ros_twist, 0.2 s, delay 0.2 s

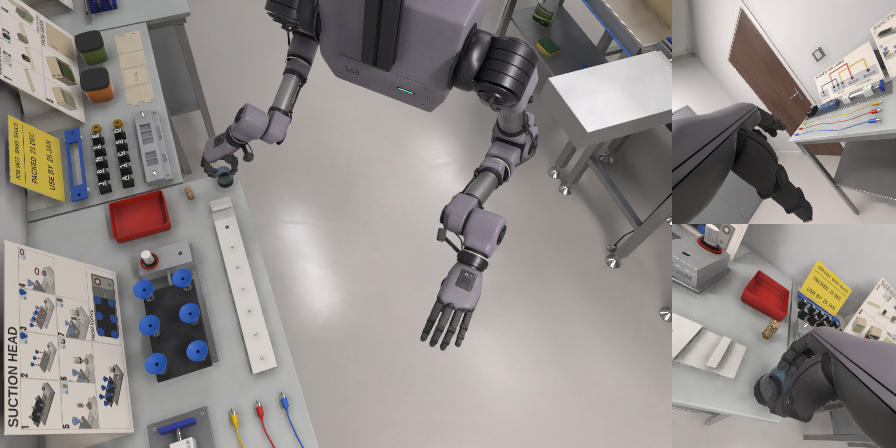R 189 -409 46, 0 0 -100, 51 -86 0, 36, tips 15 20 124, 23 72 125, 5 70 125, -11 40 64, -27 38 58. L 399 300 221, 50 0 -87, -87 0 -50, 96, tips 15 12 123, 26 -105 124, 5 -106 125, -16 -106 122, -40 -102 103. Base. Camera 847 281 1306, -45 -22 -87, -46 89 1

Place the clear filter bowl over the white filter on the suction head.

right_twist: {linear: {x: 0.000, y: 0.000, z: 0.074}, angular: {x: 0.00, y: 0.00, z: 0.00}}
right_gripper: {position: 0.020}
right_thumb: {thumb_x: 0.000, thumb_y: 0.000, thumb_z: 0.000}
right_index: {index_x: 0.000, index_y: -0.007, index_z: 0.004}
right_middle: {middle_x: 0.000, middle_y: 0.000, middle_z: 0.000}
right_ring: {ring_x: 0.000, ring_y: 0.000, ring_z: -0.006}
right_little: {little_x: 0.000, little_y: 0.000, little_z: -0.007}
left_twist: {linear: {x: 0.000, y: 0.000, z: 0.000}, angular: {x: 0.00, y: 0.00, z: 0.00}}
left_gripper: {position: 0.096}
left_thumb: {thumb_x: 0.000, thumb_y: 0.000, thumb_z: 0.000}
left_index: {index_x: 0.000, index_y: 0.000, index_z: 0.000}
left_middle: {middle_x: 0.000, middle_y: 0.000, middle_z: 0.000}
left_ring: {ring_x: 0.000, ring_y: 0.000, ring_z: 0.000}
left_little: {little_x: 0.000, little_y: 0.000, little_z: 0.000}
cmd_vel: {linear: {x: 0.000, y: 0.000}, angular: {z: 0.00}}
